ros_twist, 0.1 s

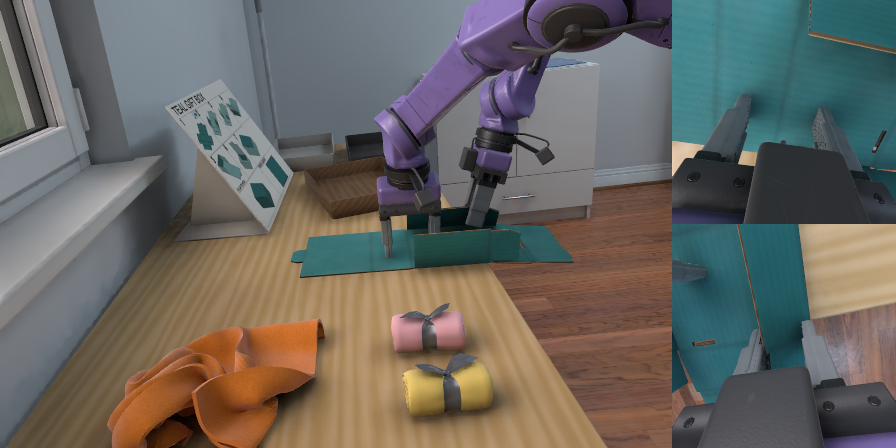R 500 -64 809, 27 17 -95, 32 -94 -8, 36. L 585 54 797, 5 -16 -99, -95 -31 0, 65. Base. Camera 365 884 1172, 36 -86 -35, -93 -35 -11

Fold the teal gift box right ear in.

right_twist: {linear: {x: 0.000, y: -0.002, z: 0.005}, angular: {x: 0.00, y: 0.00, z: 0.00}}
right_gripper: {position: 0.035}
left_twist: {linear: {x: 0.000, y: 0.000, z: 0.000}, angular: {x: 0.00, y: 0.00, z: 0.00}}
left_gripper: {position: 0.065}
cmd_vel: {linear: {x: 0.000, y: 0.000}, angular: {z: 0.00}}
